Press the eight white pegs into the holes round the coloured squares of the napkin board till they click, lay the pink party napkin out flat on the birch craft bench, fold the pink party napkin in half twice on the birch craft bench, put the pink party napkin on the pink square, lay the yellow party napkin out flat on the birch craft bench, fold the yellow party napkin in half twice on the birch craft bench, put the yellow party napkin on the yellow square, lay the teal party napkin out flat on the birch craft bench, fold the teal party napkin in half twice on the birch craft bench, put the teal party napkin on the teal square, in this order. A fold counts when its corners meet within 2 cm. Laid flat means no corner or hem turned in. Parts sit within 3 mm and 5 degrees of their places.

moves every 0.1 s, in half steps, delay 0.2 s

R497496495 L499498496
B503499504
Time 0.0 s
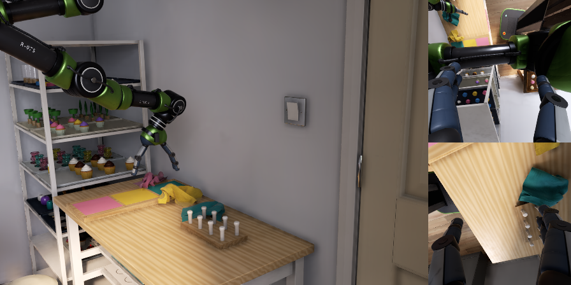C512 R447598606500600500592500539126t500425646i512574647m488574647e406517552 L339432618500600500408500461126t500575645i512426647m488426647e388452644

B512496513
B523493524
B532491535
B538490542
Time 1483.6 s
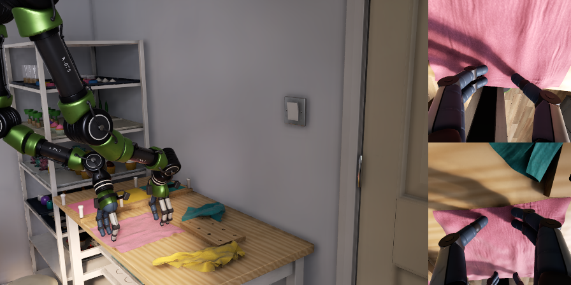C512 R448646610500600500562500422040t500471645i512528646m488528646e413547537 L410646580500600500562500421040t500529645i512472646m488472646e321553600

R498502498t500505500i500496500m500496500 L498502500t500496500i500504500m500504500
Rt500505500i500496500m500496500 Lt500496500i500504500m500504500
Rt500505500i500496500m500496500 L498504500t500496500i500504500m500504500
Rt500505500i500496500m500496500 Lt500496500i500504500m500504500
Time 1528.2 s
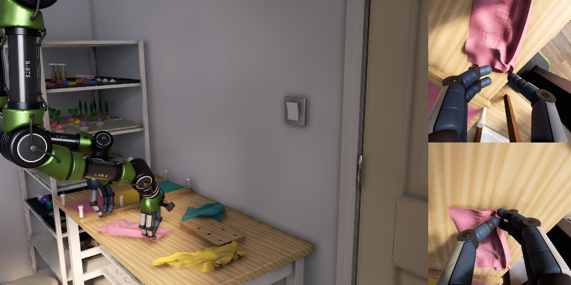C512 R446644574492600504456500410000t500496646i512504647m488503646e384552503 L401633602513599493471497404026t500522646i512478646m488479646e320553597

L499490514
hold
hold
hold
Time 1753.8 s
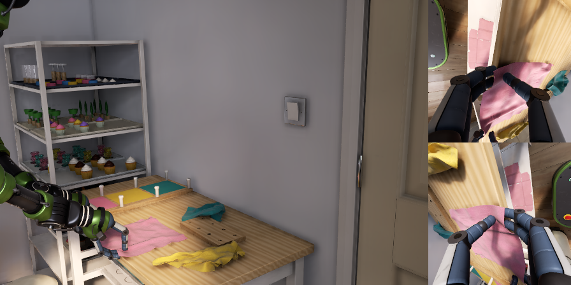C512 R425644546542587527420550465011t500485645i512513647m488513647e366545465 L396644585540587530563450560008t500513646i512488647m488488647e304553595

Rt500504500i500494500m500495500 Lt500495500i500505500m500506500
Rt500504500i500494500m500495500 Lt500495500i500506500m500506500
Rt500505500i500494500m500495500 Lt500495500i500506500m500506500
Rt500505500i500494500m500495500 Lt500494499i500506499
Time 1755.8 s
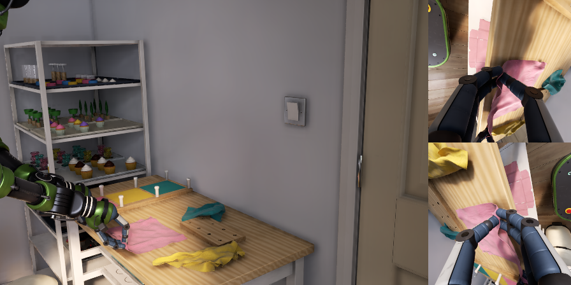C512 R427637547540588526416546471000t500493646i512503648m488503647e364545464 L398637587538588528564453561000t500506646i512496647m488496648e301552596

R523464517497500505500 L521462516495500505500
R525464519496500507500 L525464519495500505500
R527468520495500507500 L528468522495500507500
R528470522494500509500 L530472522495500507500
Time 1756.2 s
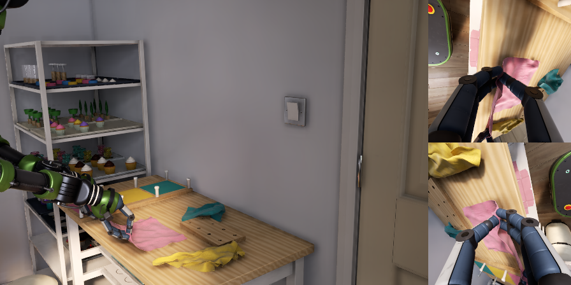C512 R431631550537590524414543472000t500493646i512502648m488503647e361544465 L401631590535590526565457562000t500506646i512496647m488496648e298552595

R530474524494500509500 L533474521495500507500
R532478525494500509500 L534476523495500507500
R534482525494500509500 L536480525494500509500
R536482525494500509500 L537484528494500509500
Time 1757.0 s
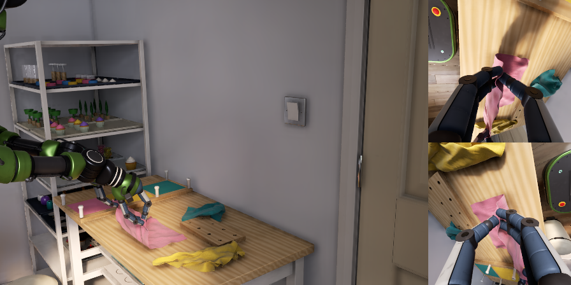C512 R442624557527595518410531469000t500493646i512502648m488503647e361548476 L412624598526595519569468565000t500506646i512497647m488497648e303553591

R537504528494500511500 L537504530492500511500
R535508529494500511500 L537508528492500511500
R533510527492500511500 L535510527492500511500
R532514525492500511500 L534514525494500509500
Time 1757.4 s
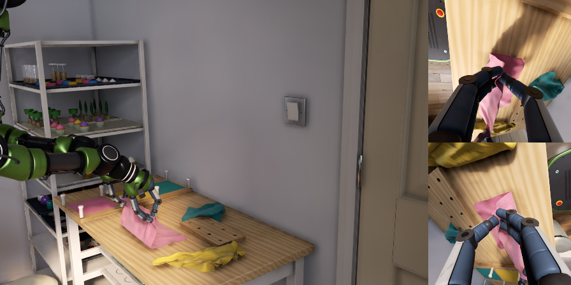C512 R448624562521597514408525468000t500493646i512502648m488503647e365551484 L418624603520597515571475566000t500506646i512497647m488497648e310553589

R532518523494500511500 L532518525494500509500
R530522522494500509500 L531520520494500509500
R525520517495500507500 L525518517495500507500
R520516514497500505500 L518514514
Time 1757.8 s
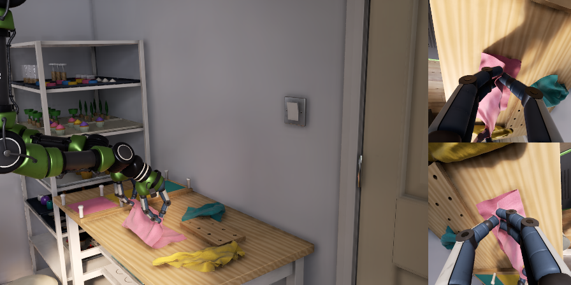C512 R454627566515598510407517467000t500493646i512502647m488503647e372553493 L424627607515598511572482567000t500506646i512497647m488497648e319553589

R511508508 L509508508
L504502503
hold
L498498500500500500500
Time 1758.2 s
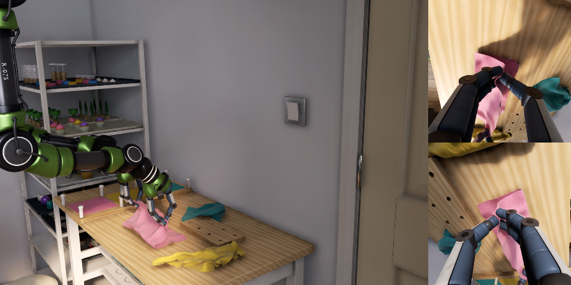C512 R457630569512599508407514467000t500493646i512502647m488503647e376553498 L427630609512599509573485567000t500506646i512497647m488497648e325552590

hold
hold
hold
hold
hold
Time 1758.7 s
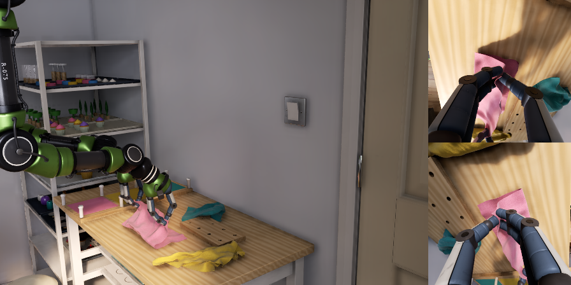C512 R457629569512599508407514467000t500493646i512502647m488503647e377553498 L427630609512599509573485567000t500506646i512497647m488497648e325552590

hold
L498500500
hold
R502502500 L502502500498500502500
R504504503498500502500 L504504503
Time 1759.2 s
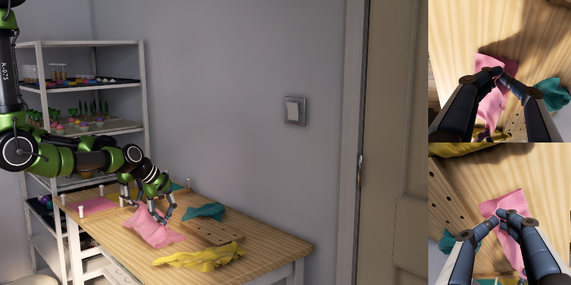C512 R457629569512599508407514467000t500493646i512502647m488503647e377553498 L427630609512599509573485567000t500506646i512497647m488497648e325552590

R507508505 L505508503498500502500
R507508507 L507510505
R507510505498500502500 L507508505500500502500
R507508507 L507508505497500504500
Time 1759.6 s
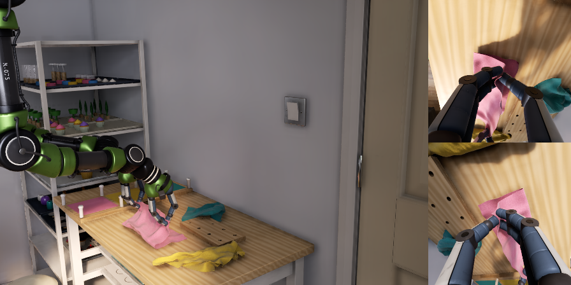C512 R458630570511599507407513467000t500493646i512502647m488503647e378553499 L428631610511599508573487567000t500506646i512497647m488497648e326552590

R507508505499500504500 L507508505
R507508505 L507508505
R507508505499500504500 L507508505500500502500
R507508507498500502500 L507508505500500502500
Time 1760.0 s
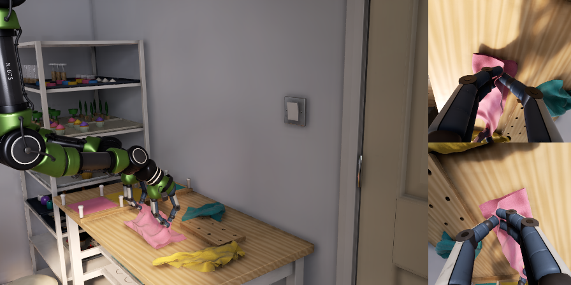C512 R459632571510599506406511467000t500493646i512502647m488503647e380553501 L430633611509599506573489568000t500506646i512497647m488497648e329552590

R507508507498500502500 L507508505498500502500
R507508507498500502500 L507508505498500502500
R505510505 L507506505498500502500
R507508507500500502500 L507506505
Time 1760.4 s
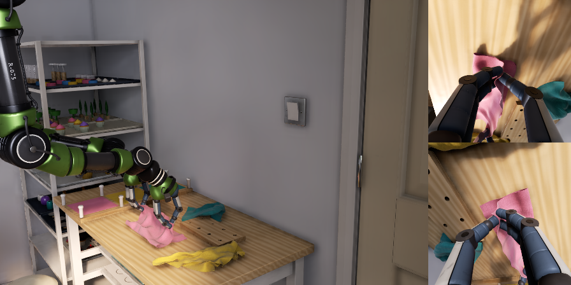C512 R461634572508600505406510467000t500493646i512502647m488503647e382553504 L431634612508600506573490568000t500506646i512497647m488497648e332551590

R507510505499500504500 L507508505497500504500
R507510505 L507510505
R507510505497500504500 L507510505
R507508505 L507510505500500502500
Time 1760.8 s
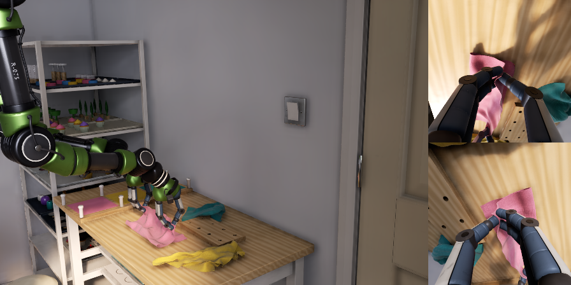C512 R462636573507600505406508467000t500493646i512502647m488503647e384553506 L433636613507600504573492568000t500506646i512497647m488497648e335551591

R507508505498500502500 L505510505499500504500
R505510505498500502500 L505510505497500504500
R505510505 L505510505
R505510505497500504500 L505510505498500502500
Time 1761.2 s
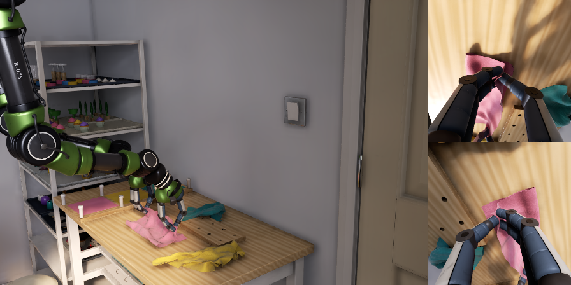C512 R463638574505600503406506467000t500493646i512502647m488503647e386553508 L434638614505600504573494568000t500506646i512497647m488497648e338550592

R505510505 L505510505498500502500
R505512505499500504500 L505510505497500504500
R505512505499500504500 L505510503
R505512503 L504510503497500504500
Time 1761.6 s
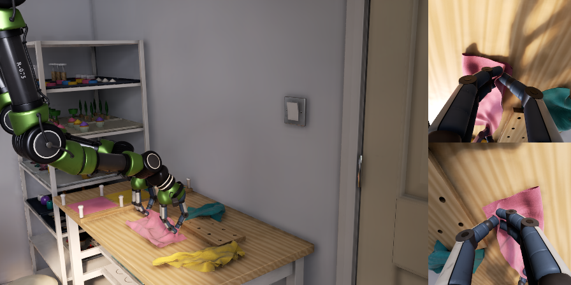C512 R464640575504600502406504466000t500493646i512502647m488503647e389552511 L435640615504600502573496568000t500506646i512497647m488497648e341549592

R504510503497500504500 L504510503
R504510503497500504500 L504510503497500504500
R502510502497500504500 L502512502497500504500
R500510500
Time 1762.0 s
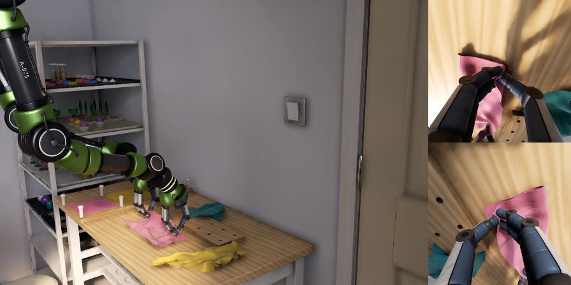C512 R466642576501600501406502466000t500493646i512502647m488503647e391552513 L436642615502600501573498568000t500506646i512497647m488497648e345547593

L500504502
hold
hold
hold
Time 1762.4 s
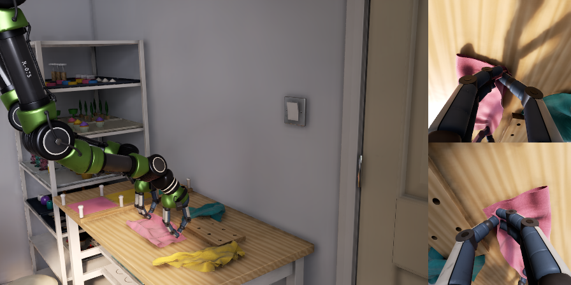C512 R466643576500600500406500466000t500493646i512502647m488503647e393551515 L437643616500600499573500568000t500506646i512497647m488497648e348546594

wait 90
R502500500i500490495m500490495 L500500500t500487494i500509496m500511495
R504500501t500505496i500498497m500497497 L504502501t500495496i500502498m500503497
R505500503t500493499i500510499m500510499 L505502503t500507499i500490500m500491499
R507500504t500485499i500517499m500517499 L505502503500502500500t500515500i500483500m500483499
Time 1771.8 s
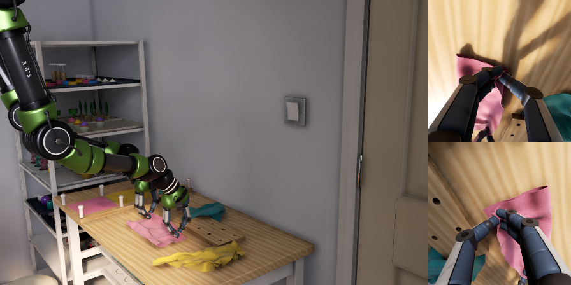C512 R466643576500600500406500466000t500493646i512502647m488503647e393551515 L437643616500600499573500568000t500506646i512497647m488497648e348546594

R507502504t500484501i500519500m500519500 L505500503t500517500i500482500m500482499
R506500501i500513500m500513500 L504500503t500511500i500488500m500488500
R505498503t500496500i500506500m500506500 L505500503i500495500
R505498503t500499500m500501500 L505500505
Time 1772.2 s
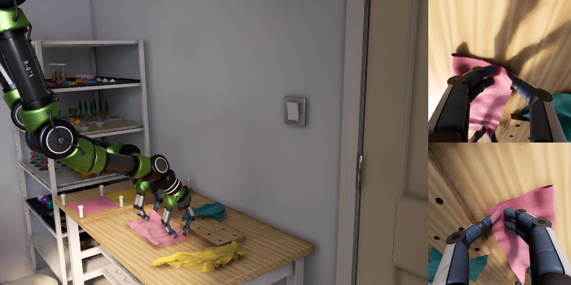C512 R468644576500600500406500466021t500480645i512518646m488518646e395551516 L438644616500600499574500567021t500520645i512482646m488482646e350545594

R504498503
hold
hold
hold
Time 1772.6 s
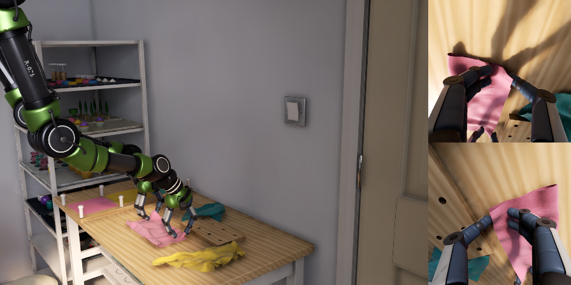C512 R469644577500600500406500466026t500478645i512521646m488521646e396550517 L439644617500600499574500567026t500522645i512479646m488479646e351545595

hold
hold
hold
R496498499 L496496499
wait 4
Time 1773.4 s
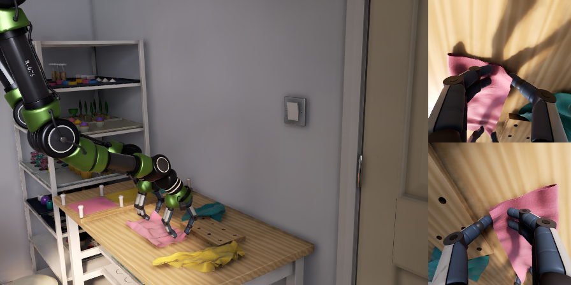C512 R468644577500600500406500466026t500478645i512521646m488521646e396550517 L439644617500600500574500567026t500522645i512479646m488479646e351545595

R502494502 L505498505502500500500
R505490507 L510496510502498500500
R507480507500500498500 L516484513502498498500
R507470507503500496500 L516472513505498495500
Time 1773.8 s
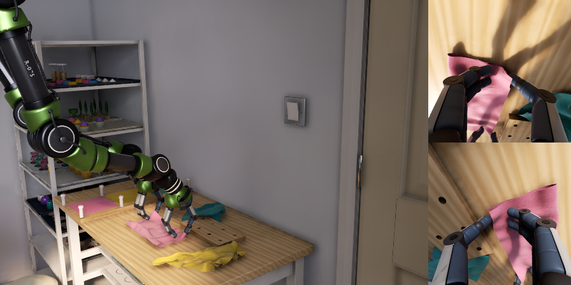C512 R469643577500600500406500466026t500478645i512521646m488521646e396550517 L439644618500600500574500567026t500522645i512479646m488479646e351545595

R501464504503500495500 L507464507505500493500
R496460499505500493500 L498460500506500491500
R489460496506500491500 L490460490506500491500
R483462493506500491500 L483462482505500493500
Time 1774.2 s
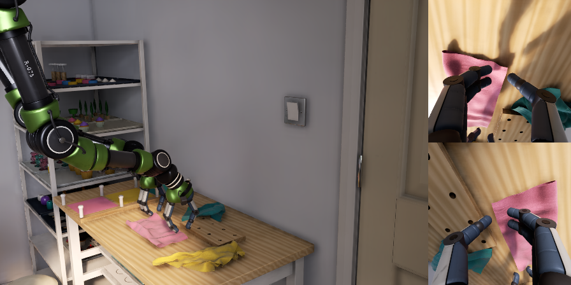C512 R470639579502600501406502466026t500478645i512521646m488521646e395551516 L442640620502600502573497568026t500522645i512479646m488479646e351545595

R479464492504500491500 L478466479505500493500
R478466489504500493500 L476468479505500493500
R476468487505500493500 L476468479505500493500
R474468489505500493500 L476468479505500493500
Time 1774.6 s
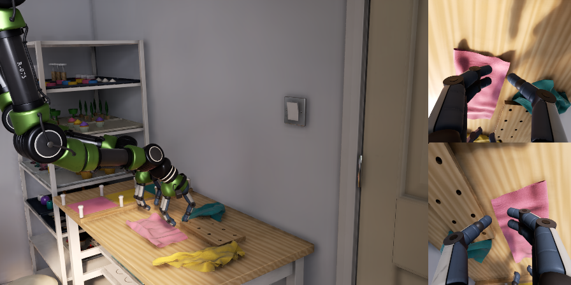C512 R467633577507600504406508467026t500478645i512521646m488521646e389552511 L439634617507600506573491568026t500522645i512479646m488479646e343548593

R474468487505500493500 L476468479505500493500
R474470489504500493500 L478470477505500493500
R478474489504500493500 L483474482505500493500
R483478493503500495500 L486478487
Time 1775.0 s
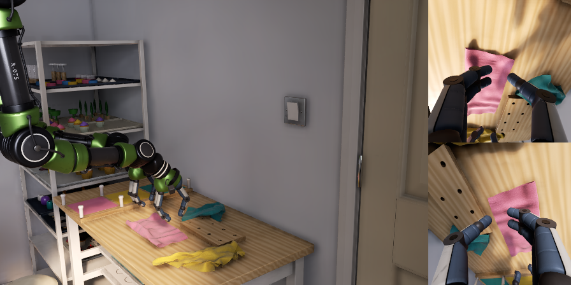C512 R464627576511599508407513467026t500478645i512521646m488521646e384553506 L435628613511599509573486567026t500522645i512479646m488479646e335551591

R489486494 L491486492
hold
hold
hold
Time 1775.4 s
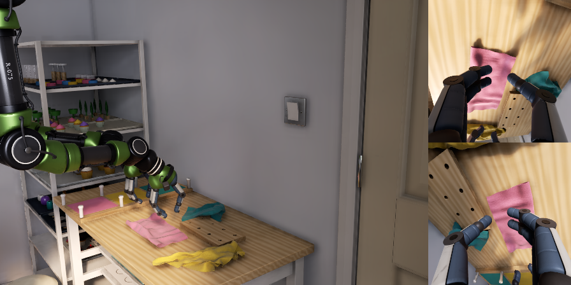C512 R461624574514599509407516467026t500478645i512521646m488521646e380553502 L434625611514598511572483567026t500522645i512479646m488479646e330552590

L499500506495498497500t500505500i500495500m500495500
L501502515487496495500t500513500i500487500m500487500
L503504525479492494500t500521500i500479500m500479500
L506504532473490493500t500522500i500477500m500477500
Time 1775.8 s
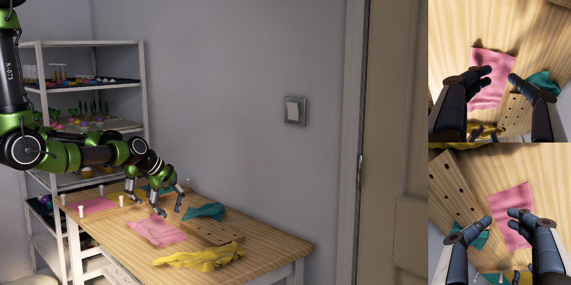C512 R461624574514599509407516467026t500478645i512521646m488521646e380553501 L434625612514599509572483568030t500525645i512477647m488477646e329552590

L505504536471488492500t500516500
L507506538469488490500
L504506540469488490500
L504506540469488490500
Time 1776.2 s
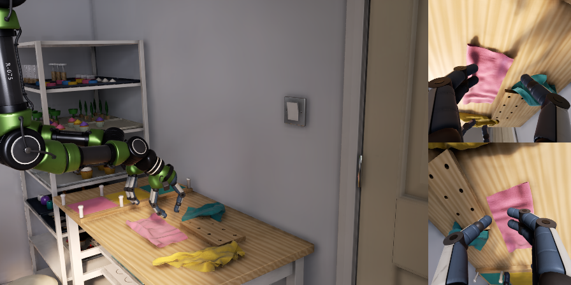C512 R461624574514599509407516467026t500478645i512521646m488521646e380553501 L435626617518598495567491574076t500547645i512454647m488454647e330552592

L505506538469488492500
L505508536469488492500
L505508536467488491500
L505508536467488489500
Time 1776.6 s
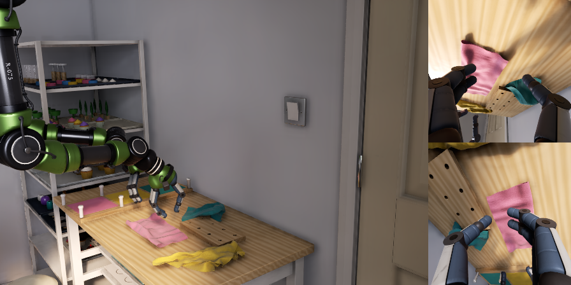C512 R461624574514599509407516467026t500478645i512521646m488521646e380553501 L436628623524595479562502579080t500549645i512452647m488452646e332551595

L505506538469488490500
L507506536471488490500
L504506531475490493500
L504504523479492494500
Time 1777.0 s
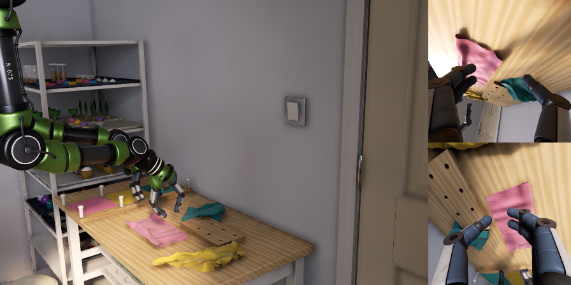C512 R461624574514599509407516467026t500478645i512521646m488521646e379553501 L437629629531588464556514581080t500549645i512452647m488452646e335550599

L501502515
hold
hold
hold
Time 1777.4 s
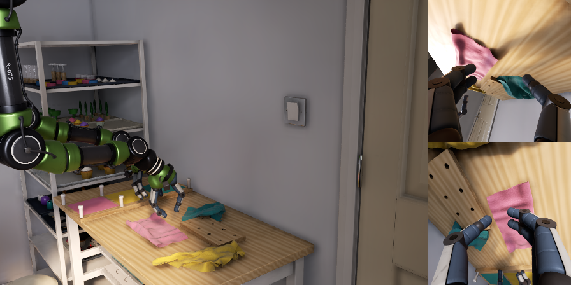C512 R461624574514599509407516467026t500478645i512521646m488521646e379553501 L438630632536582455554521582080t500549645i512452647m488452646e338549603

hold
R500500502500506502500t500493500i500507500m500507500 L497498493502502500500t500495500i500505500m500505500
R499502504502514502500 L498500489505504503500
R501504506503524505500 L497502483509506504500t500495500i500505500m500505500
R501506506503530507500 L498502481511508506500t500495500i500505500m500505500
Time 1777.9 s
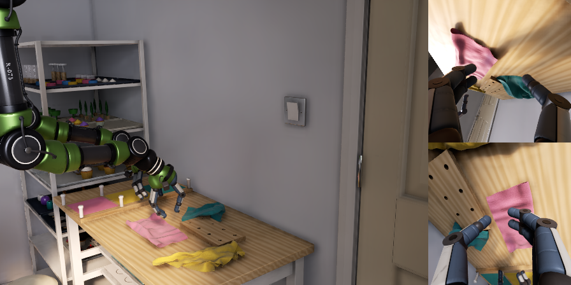C512 R461624574514599509406516469032t500475646i512524646m488524646e380553501 L438630632535582456554521582076t500547645i512454647m488454646e338548603

R501506506502534509500 L496502477511508506500t500495500i500505500m500505500
R501506504502536509500 L496502477513508507500t500499500i500501500m500501500
R501506506502536509500 L497502475513510507500t500490499i500507500m500508500
R501506506504536509500 L497502475513510507500t500498500i500502500m500502500
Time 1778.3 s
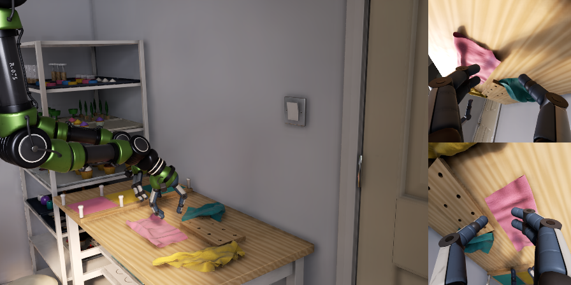C512 R461626575511599508402512485040t500471646i512528646m488528646e382553504 L438630629531586459557518580064t500541645i512460647m488460646e338549602

R501506506502536509500 L496502477513510507500t500490499i500508499m500508499
R501506506502536509500 L496502477513508507500t500503500i500499500m500499500
R501508506502536509500 L496502477513508507500i500499500
R501508506502534509500 L497504475511510506500t500505501
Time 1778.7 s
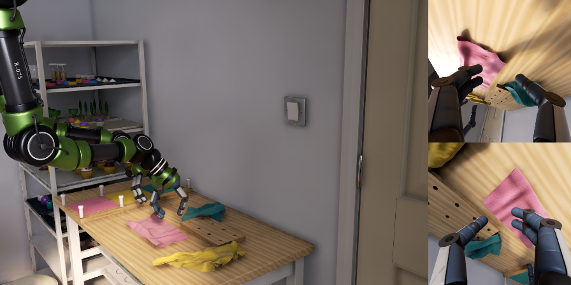C512 R462627577508599508400507507040t500471646i512528646m488528646e385553508 L437631626525590465561514578053t500535645i512464646m488465646e338549600

R501506506502534509500 L497504475511510506500
R499506506502534509500 L499504475513510507500
R500506508502536509500 L496502477513508507500
R500506508504536509500 L496502477513508507500
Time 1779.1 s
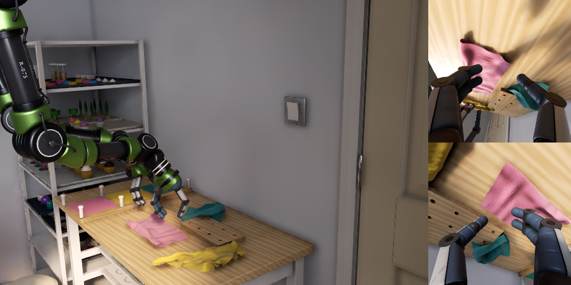C512 R462628578504600508404502527040t500471646i512528646m488528646e389552513 L437632622520593470564511576060t500539646i512463646m488462646e338549598

R501506506504536509500 L496502477513508507500
R501506506502536509500 L497502475513510507500
R501506506502536509500 L497502475513510507500
R499506506502534509500 L497504475513510507500
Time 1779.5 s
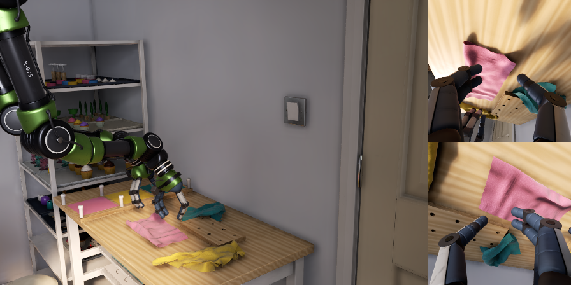C512 R462630579501599510411496546040t500471646i512528646m488528646e392551517 L437633618514596476567508573060t500539646i512462646m488462646e338550596

R501506506502534509500 L498504477513510507500
R501508506502536511500 L498504477513510507500
R501506506502536511500 L496502477513510507500
R499508506502536509500 L494504476511508506500
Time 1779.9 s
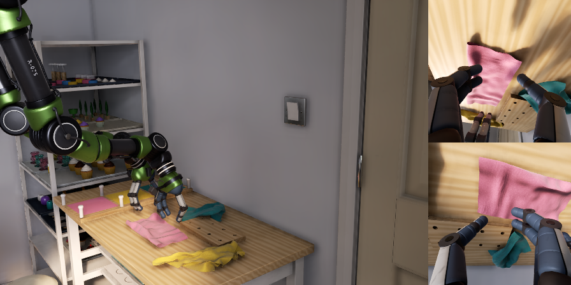C512 R462631581498599512423491563040t500471646i512528646m488528646e396550521 L436634614509598483571505570060t500539646i512462646m488462646e338549595

R499506504504534509500 L494504476511508506500
R499506504504536509500 L496504477513508507500
R499506504502536509500 L498504477513510507500
R499508504502534509500 L498506477513510507500
